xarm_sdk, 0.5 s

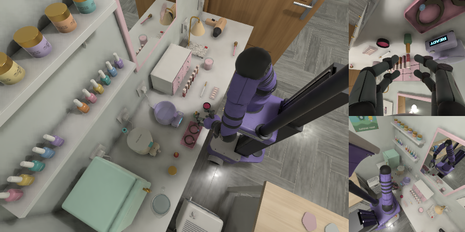R 272 195 130, 56 -47 -68, 64 77 0, 30, tips 18 -23 147, 18 23 147, -18 23 147, -18 -23 147. Camera 239 618 1004, 19 -36 -91, -90 -44 -1
arm.set_servo_cartesian([271.6, 195.3, 129.5, -179.6, 47.0, 140.3])
arm.set_gripper_position(201)
arm.move_thumb(18.4, -23.2, 146.8)
arm.move_index(18.4, 22.6, 146.9)
arm.move_middle(-18.4, 22.6, 146.9)
arm.move_ring(-18.4, -23.3, 146.8)

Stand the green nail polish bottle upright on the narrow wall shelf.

arm.set_servo_cartesian([278.5, 190.7, 121.4, -180.5, 51.8, 139.6])
arm.set_gripper_position(200)
arm.move_thumb(18.4, -23.0, 147.4)
arm.move_index(18.4, 22.9, 147.0)
arm.move_middle(-18.4, 22.9, 147.0)
arm.move_ring(-18.4, -22.8, 147.0)
